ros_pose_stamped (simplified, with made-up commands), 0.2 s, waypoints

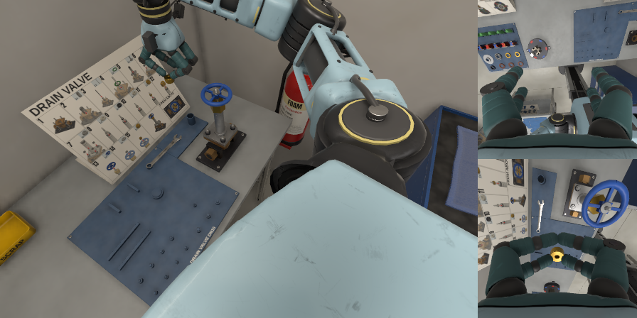R 508 -324 315, 1 0 -100, -95 -31 -1, 0, tips 19 -6 108, 19 7 108, -19 13 109, -19 -14 110. L 394 239 580, 0 0 -100, 0 -100 0, 100, tips 19 58 131, 19 -58 131, -19 -58 131, -19 58 131. Base. Head -52 58. Camera 97 -56 668, 32 -42 -85, -79 -61 0
right_pose: {position: {x: 0.5078, y: -0.3243, z: 0.3151}, orientation: {x: -0.810, y: 0.587, z: -0.003, w: 0.004}}
right_gripper: {position: 0.0000}
right_thumb: {thumb_x: 0.0186, thumb_y: -0.0058, thumb_z: 0.1083}
right_index: {index_x: 0.0186, index_y: 0.0073, index_z: 0.1084}
right_middle: {middle_x: -0.0186, middle_y: 0.0131, middle_z: 0.1091}
right_ring: {ring_x: -0.0186, ring_y: -0.0142, ring_z: 0.1096}
left_pose: {position: {x: 0.3941, y: 0.2394, z: 0.5803}, orientation: {x: -1.000, y: -0.001, z: 0.002, w: 0.000}}
left_gripper: {position: 0.1000}
left_thumb: {thumb_x: 0.0186, thumb_y: 0.0580, thumb_z: 0.1309}
left_index: {index_x: 0.0186, index_y: -0.0582, index_z: 0.1309}
left_middle: {middle_x: -0.0186, middle_y: -0.0582, middle_z: 0.1309}
left_ring: {ring_x: -0.0186, ring_y: 0.0580, ring_z: 0.1308}
base: {forward: 0.0000, left: 0.0000, turn_left: 0.000}
head: {pan: -0.910, tilt: 1.010}

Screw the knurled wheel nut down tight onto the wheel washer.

right_pose: {position: {x: 0.5077, y: -0.3240, z: 0.3153}, orientation: {x: -0.810, y: 0.587, z: -0.003, w: 0.004}}
right_gripper: {position: 0.0004}
right_thumb: {thumb_x: 0.0186, thumb_y: -0.0048, thumb_z: 0.1074}
right_index: {index_x: 0.0186, index_y: 0.0054, index_z: 0.1072}
right_middle: {middle_x: -0.0186, middle_y: 0.0108, middle_z: 0.1071}
right_ring: {ring_x: -0.0186, ring_y: -0.0113, ring_z: 0.1074}
left_pose: {position: {x: 0.3938, y: 0.2396, z: 0.5804}, orientation: {x: -1.000, y: 0.000, z: 0.001, w: 0.000}}
left_gripper: {position: 0.0996}
left_thumb: {thumb_x: 0.0186, thumb_y: 0.0582, thumb_z: 0.1308}
left_index: {index_x: 0.0186, index_y: -0.0578, index_z: 0.1308}
left_middle: {middle_x: -0.0186, middle_y: -0.0578, middle_z: 0.1308}
left_ring: {ring_x: -0.0186, ring_y: 0.0576, ring_z: 0.1307}
base: {forward: 0.0000, left: 0.0000, turn_left: -0.097}
